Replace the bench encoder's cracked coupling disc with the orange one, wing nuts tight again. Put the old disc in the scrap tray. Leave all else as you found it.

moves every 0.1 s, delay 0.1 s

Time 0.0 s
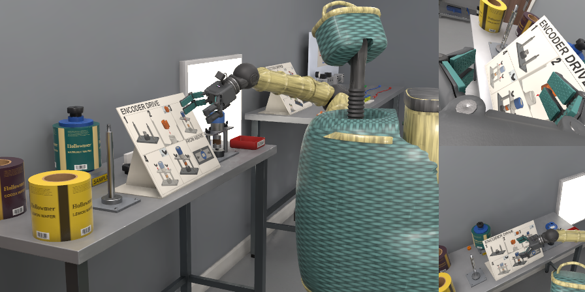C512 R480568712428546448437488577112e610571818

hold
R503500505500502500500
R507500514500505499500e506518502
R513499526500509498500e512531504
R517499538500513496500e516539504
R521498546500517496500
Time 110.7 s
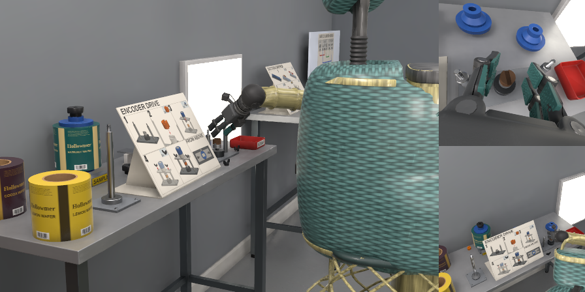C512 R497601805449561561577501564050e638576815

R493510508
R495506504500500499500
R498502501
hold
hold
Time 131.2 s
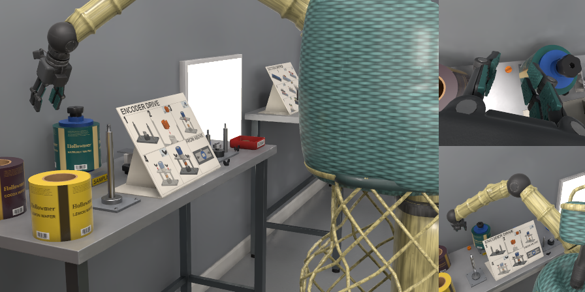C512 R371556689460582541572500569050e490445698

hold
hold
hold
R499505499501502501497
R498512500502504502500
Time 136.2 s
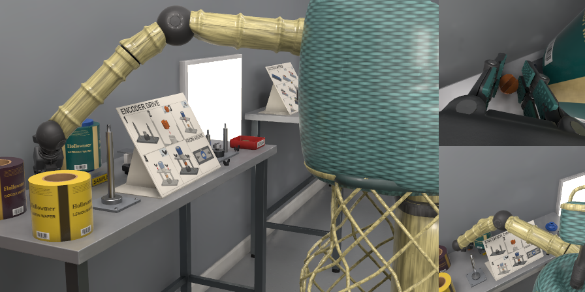C512 R362617703468570563589500545030e470499690

R501481493e503483494
R501474491
R502471489
R503465489
R504462488
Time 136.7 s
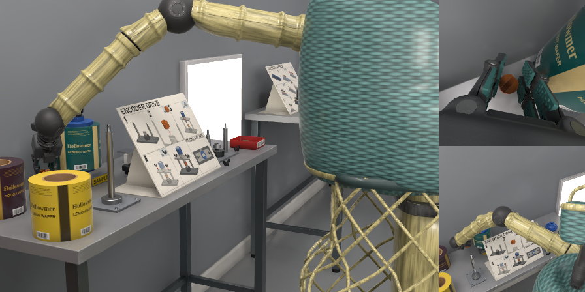C512 R363603698468570563589500545030e472487688

R506458488
R507456487
R507454488
R507453489e513465496
R506452490e514466496
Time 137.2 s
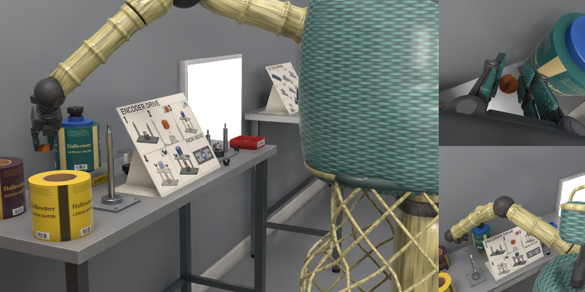C512 R367579692468570563589500545030e478468686

R506451489e514468498
R506454490e514471499
R506459492e513474499
R504469494e511481500
R503478496e508487500
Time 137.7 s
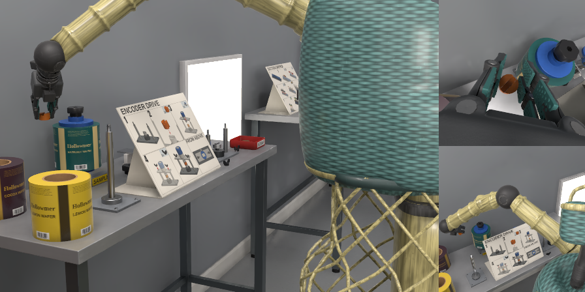C512 R370557688468570563589500545030e485453686

R501489498
hold
hold
hold
hold
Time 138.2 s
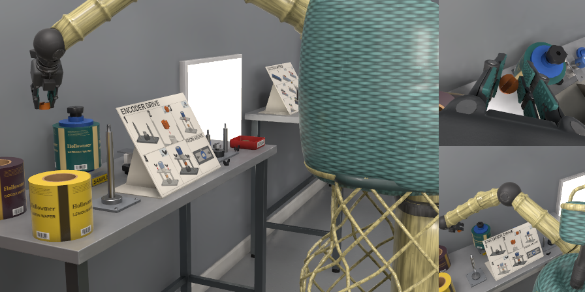C512 R370553687468570564589500545030e486452685

Re498504516
Re495510532
Re494514537
Re494516536
Re494519534
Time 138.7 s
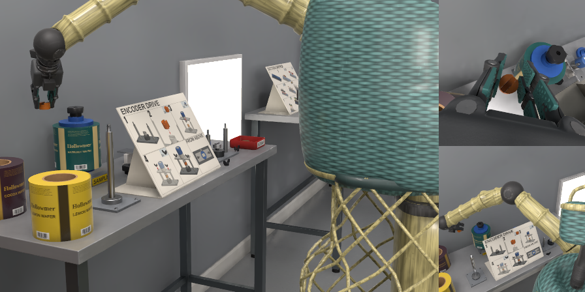C512 R370553687468570563589500545030e483457700

Re494522533
Re495523532
Re495525531
Re495528529
R500500500e495530526
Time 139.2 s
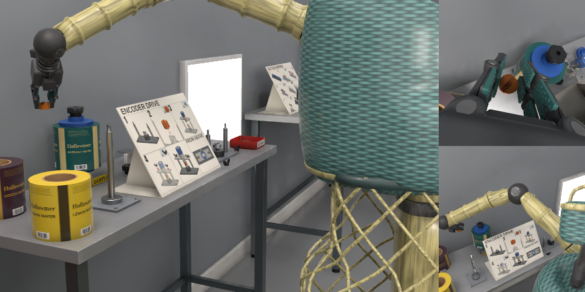C512 R370553687468571563589500545030e480470716

R500500499500499500500e496531525
R500500500e496531522
Re496532519
Re496535517
Re497535515
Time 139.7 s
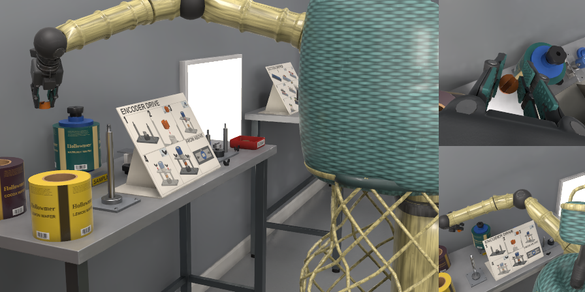C512 R370553687468571563589500545030e478487728

Re498525509
R500500500
hold
hold
hold
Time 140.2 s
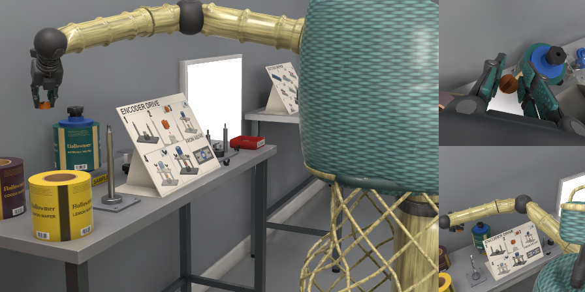C512 R370553687468571563589500545030e477494730

R506498505500499500500
R513494510500497500500
R520489516500494500500
R526486520500492500500
R532484525500491500500
